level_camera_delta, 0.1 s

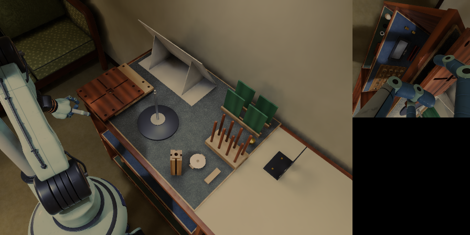R -460 1010 703, 39 84 37, 61 -54 58, 76, tips 0 29 102, 47 27 147, -47 27 146. Base. Camera 1876, 0 83 56, 100 0 0

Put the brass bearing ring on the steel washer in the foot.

R507507504500500500501t500500500i500501500m500500500 B500500500
